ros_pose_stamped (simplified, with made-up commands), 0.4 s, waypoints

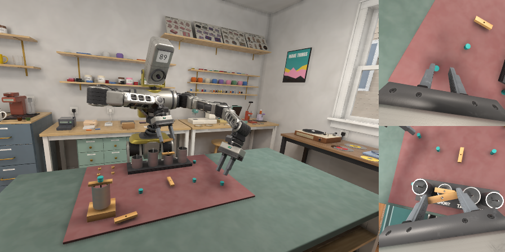R 353 17 996, 46 19 -87, 38 -92 0, 67. L 608 203 912, 13 -49 -86, -97 -25 0, 33. Base. Camera 1206 -222 1269, -90 38 -22, 38 92 6
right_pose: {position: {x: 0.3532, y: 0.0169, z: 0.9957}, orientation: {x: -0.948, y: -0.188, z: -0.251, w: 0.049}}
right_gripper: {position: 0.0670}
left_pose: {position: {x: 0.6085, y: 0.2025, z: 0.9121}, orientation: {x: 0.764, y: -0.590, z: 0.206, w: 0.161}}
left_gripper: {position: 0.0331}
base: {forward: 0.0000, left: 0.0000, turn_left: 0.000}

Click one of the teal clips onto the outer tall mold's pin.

right_pose: {position: {x: 0.3467, y: 0.0898, z: 0.9873}, orientation: {x: -0.966, y: -0.015, z: -0.257, w: 0.004}}
right_gripper: {position: 0.0610}
left_pose: {position: {x: 0.6199, y: 0.2107, z: 0.9094}, orientation: {x: 0.765, y: -0.589, z: 0.207, w: 0.156}}
left_gripper: {position: 0.0344}
base: {forward: 0.0001, left: 0.0000, turn_left: 0.001}
